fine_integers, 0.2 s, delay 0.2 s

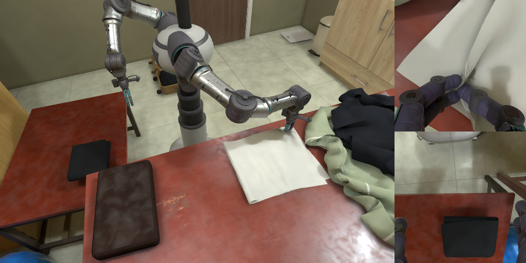R 273 40 861, 0 0 -100, 0 100 0, 83, tips 0 -50 96, 8 49 97, -8 49 97. L -309 381 773, 0 0 -100, 81 59 0, 0, tips 0 4 93, 8 -4 95, -8 -4 95. Camera 167 888 1472, -14 -66 -74, -95 29 -8
27272,3975,86057,-18,31410,3,8320,0,-4983,9610,760,4899,9687,-760,4899,9687,-30887,38123,77284,-14232,-27990,2,0,0,360,9316,760,-425,9491,-760,-427,9497

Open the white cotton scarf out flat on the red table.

27286,3967,86051,-19,31407,4,8320,0,-4982,9610,760,4898,9687,-760,4898,9687,-33420,36014,76781,-13305,-28448,-13,0,0,-109,9092,760,-48,9299,-760,15,9302
